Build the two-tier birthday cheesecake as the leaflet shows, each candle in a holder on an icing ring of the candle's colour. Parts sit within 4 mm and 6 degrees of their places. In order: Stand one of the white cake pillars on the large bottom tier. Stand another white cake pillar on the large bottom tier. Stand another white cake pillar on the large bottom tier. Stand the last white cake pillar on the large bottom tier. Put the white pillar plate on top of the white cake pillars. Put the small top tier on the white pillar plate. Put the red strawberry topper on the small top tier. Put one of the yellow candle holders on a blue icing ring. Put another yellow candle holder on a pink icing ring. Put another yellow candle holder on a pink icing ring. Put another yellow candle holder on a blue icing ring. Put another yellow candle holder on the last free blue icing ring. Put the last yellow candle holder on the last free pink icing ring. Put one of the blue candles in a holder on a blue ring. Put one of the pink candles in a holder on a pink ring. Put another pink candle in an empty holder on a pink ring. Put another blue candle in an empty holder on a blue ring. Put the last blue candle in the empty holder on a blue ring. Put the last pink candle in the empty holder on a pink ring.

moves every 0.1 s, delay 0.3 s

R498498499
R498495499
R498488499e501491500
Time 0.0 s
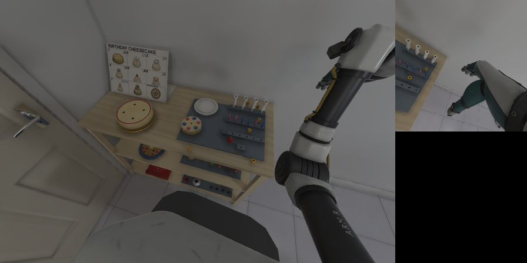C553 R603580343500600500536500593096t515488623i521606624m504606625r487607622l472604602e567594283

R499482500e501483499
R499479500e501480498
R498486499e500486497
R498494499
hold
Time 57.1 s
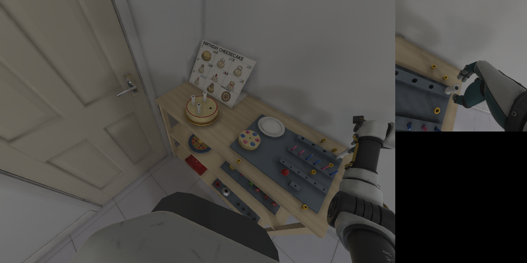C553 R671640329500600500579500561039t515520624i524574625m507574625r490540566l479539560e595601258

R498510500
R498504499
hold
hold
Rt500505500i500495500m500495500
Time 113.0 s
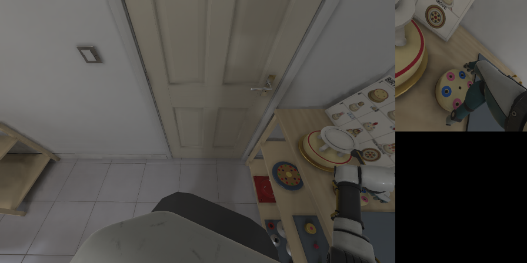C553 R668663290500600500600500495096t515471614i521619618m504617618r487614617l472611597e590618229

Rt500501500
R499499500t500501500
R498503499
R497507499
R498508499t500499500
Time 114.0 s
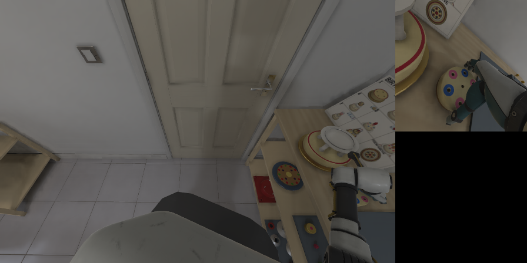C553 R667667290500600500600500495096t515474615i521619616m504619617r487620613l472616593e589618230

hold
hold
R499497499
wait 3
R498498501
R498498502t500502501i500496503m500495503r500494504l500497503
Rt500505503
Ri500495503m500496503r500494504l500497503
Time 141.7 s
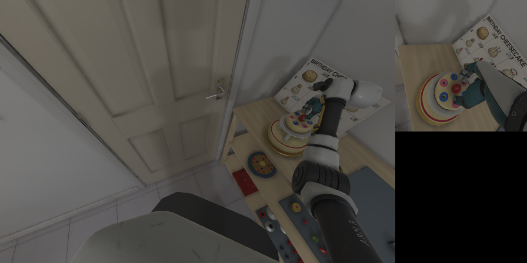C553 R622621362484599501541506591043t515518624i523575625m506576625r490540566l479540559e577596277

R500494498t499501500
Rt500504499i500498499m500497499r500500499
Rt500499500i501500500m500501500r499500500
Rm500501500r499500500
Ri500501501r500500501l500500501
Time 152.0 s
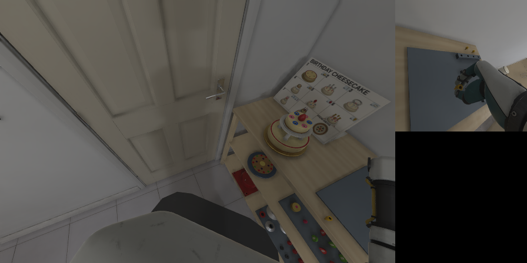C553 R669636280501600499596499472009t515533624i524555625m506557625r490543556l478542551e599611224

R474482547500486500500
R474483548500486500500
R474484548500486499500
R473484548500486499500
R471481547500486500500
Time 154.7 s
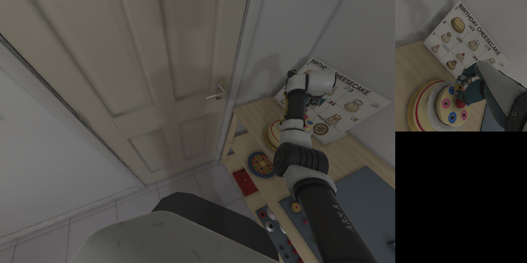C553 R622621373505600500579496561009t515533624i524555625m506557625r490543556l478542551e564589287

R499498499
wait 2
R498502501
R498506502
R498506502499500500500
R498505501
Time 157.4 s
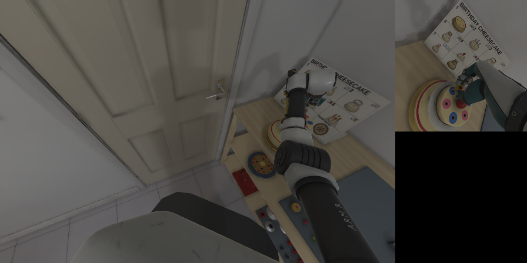C553 R622622373502600499579499561008t514533624i523554625m506557625r490543556l478542551e565587288

R498505499
Rt502508498i499497499m500495498
Rt502507498m500496498
hold
Ri500497499
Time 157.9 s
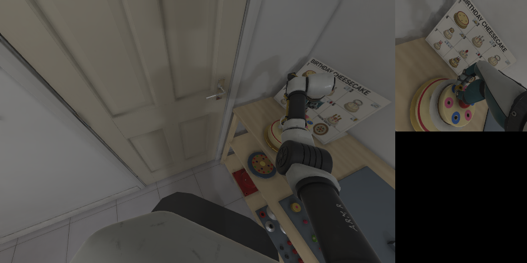C553 R622626373500600499579501562008t514533624i523554625m506557625r490543556l478542551e566587288

Rt501507498r500500501
R499500500
R499503500
R499504500t500504499i499498499m500498499
Rt500501500i499500500m500500501r500500499
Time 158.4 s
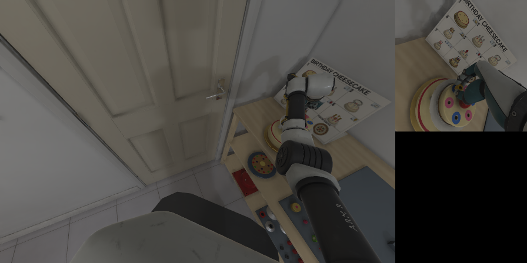C553 R622626373500600499579501561009t515532624i524555625m506557625r490543556l478542551e566587287

Rt500498500i500502500m500502500
R498498499t500496500i500505500m500504500
Rt500493500i501512500m500510499r500499502l500499501
Rt501493500r500498504l501497503
Rt501498500m500506500r500497505l500499504
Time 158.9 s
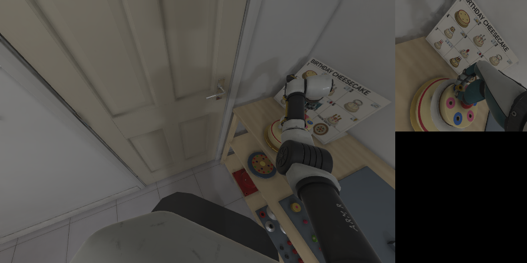C553 R622628373500600499579501561012t514530624i523556625m506559626r490543556l478542551e566587288

Rr500499506l500499503
Rl500501504
Rr500501504l501499504
R498495499r500500502l501499504
R499490499r500500502
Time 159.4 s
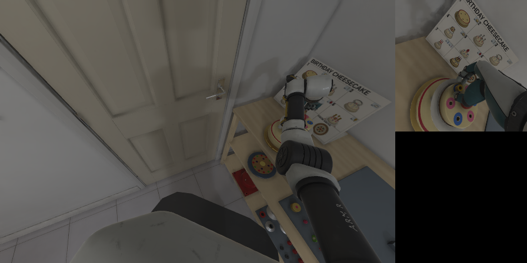C553 R622628373500600499579501561027t515525624i524567625m506568625r490540562l478540555e566587287

R499481498r500499501
R499470496
R499467491500501500500t500496500i500504500m500504500
R500473486
R500484486
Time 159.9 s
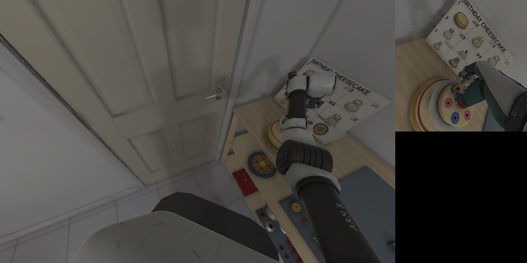C553 R622623373500600499579501561027t515526624i524567625m506568625r490541566l479539559e566587288

R499492492
hold
hold
hold
hold
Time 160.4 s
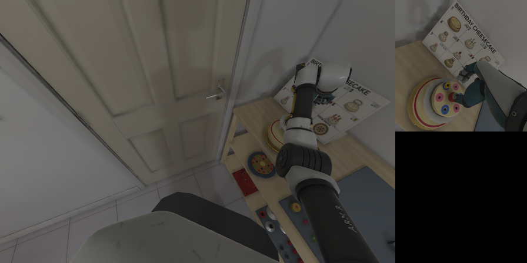C553 R623614368500600499579501561035t515522624i524571625m506572625r490540566l479539559e566589287

R499498493500501500500
R500498485
R501498473500502499500
R502499463500502499500
R502505455500503500500
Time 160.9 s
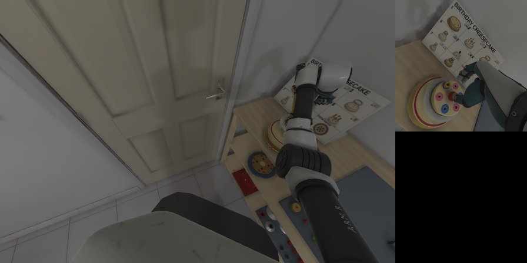C553 R623614367500600499580501560035t515522624i524571625m506572625r490540566l479539559e566589286

R501512450500503501500
R501518449500503500500
R500521449500503500500
R500523450500503500500
R500523450499503501500
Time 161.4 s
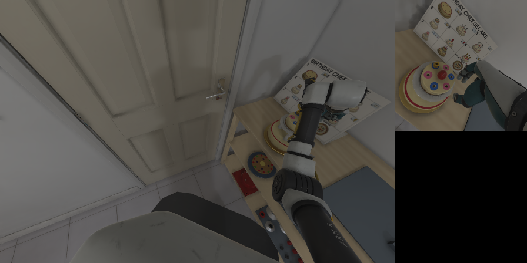C553 R624617346500600500582500557035t515522624i524571625m506572625r490540566l479539559e566605275

R502524450499503501500
R503524451500503500500
R502525450500503500500
R502525450500503500500
R503524450500504500500
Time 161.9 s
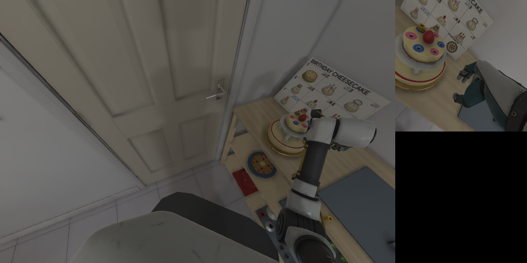C553 R626630320500600500585500552035t515522624i524571625m506572625r490540566l479539559e569621252

R504522452500503500500
R503522453500503501500
R502522453500503501500
R501524452500503500500
R501524451500503500500
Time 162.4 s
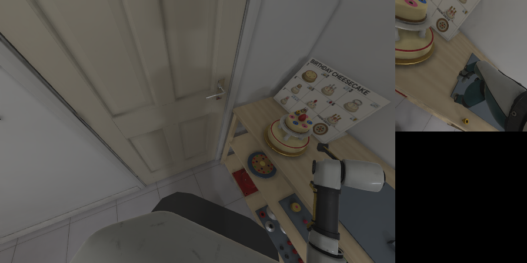C553 R628643295500600500588499547035t515522624i524571625m506572625r490540566l479539559e575627219

R501522455500503500500
R501518462500503500500
R500514473
R500509483
R500504492
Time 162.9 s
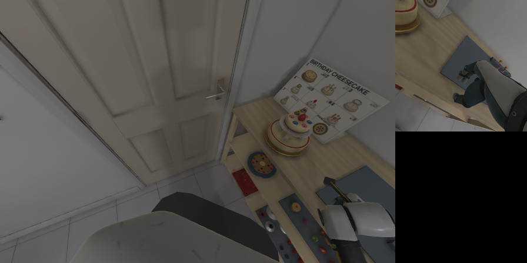C553 R629656271500600501591500542035t515522624i524571625m506572625r490540566l479539559e585614185

hold
R499499501
hold
hold
hold
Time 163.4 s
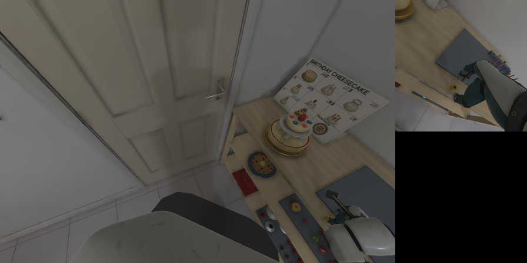C553 R629659264500600501591500541035t515522624i524571625m506572625r490540566l479539559e590603175

hold
R500500503
hold
hold
R499499502
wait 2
R499503501
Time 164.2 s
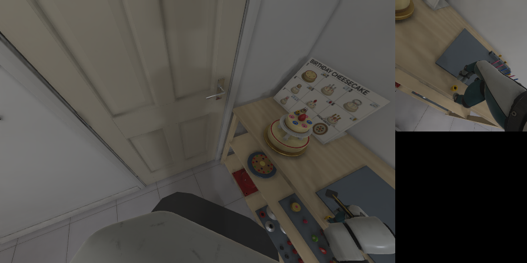C553 R630659265500600500591500541035t515522624i524571625m506572625r490540566l479539559e590605175

R499507501
R500510501500501500500
R500511501
R499510501
R499507501
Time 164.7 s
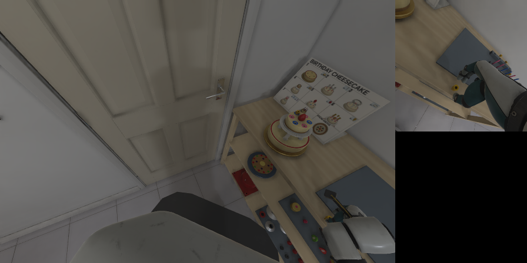C553 R629661265500600500591500541035t515522624i524571625m506572625r490540566l479539559e587607176

R499503501
hold
hold
Rt500504500i500496500m500495500
hold
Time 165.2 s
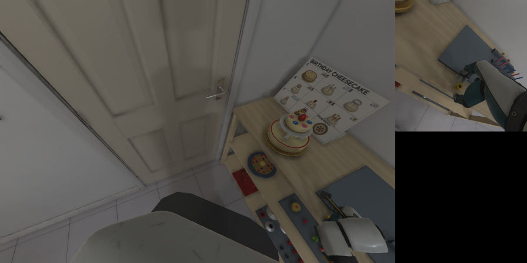C553 R630666265500600500591500541035t515522624i524571625m506572625r490540566l479539559e583611177

Rt500504500i500496500
Rt500503500i499495500m500495500
Rt500503500m500495500
Rt500503500i500495500
Rt500503500i500495500m500495500
Rt500503500m500495500
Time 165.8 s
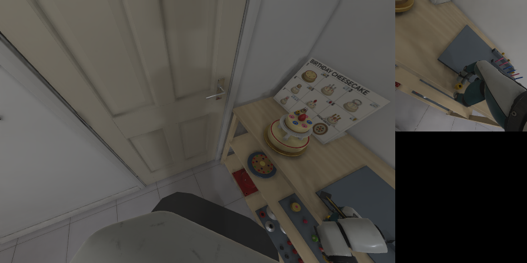C553 R630666265500600501591500541025t515526624i524567625m506566625r490540566l479539559e583611177

Rt500504500i500495500m500495500
Rt500498500i500495500m500495500
Ri500495500m501495500
Ri500495500m501495500
Ri500494500m500495500
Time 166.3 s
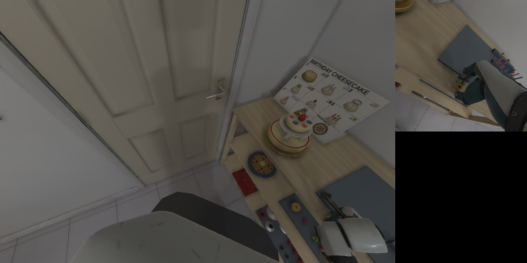C553 R630666265500600501591500541014t515531624i524560625m506558625r490540566l479539559e583611177

R499495502t500502500i500498500m500499500
R498490504499499500500t500508499i499499499m499499499r500500499
R498482509499497500500t501513497i499498498m500498497r500500497l500500498
R497476515500495500500t501513497i499496498m499495497l501500497
R497475522500493500500t501510497i499494497r500500497
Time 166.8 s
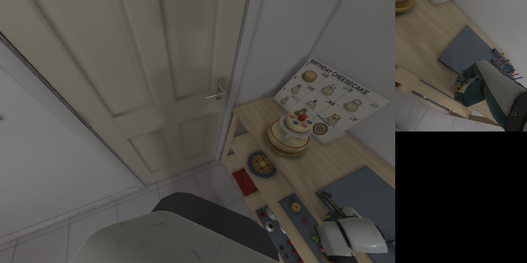C553 R630665265500600501591500541011t515527624i524553626m506553626r490540566l479539559e583611177

R496478527500491500500t501510498i498492498m500494498r500500497l501501497
R496483527500492500500
R496487521500494500500i498493498r500500497l500500498
R497493512500496500500t501511497r500500497l500500498
hold
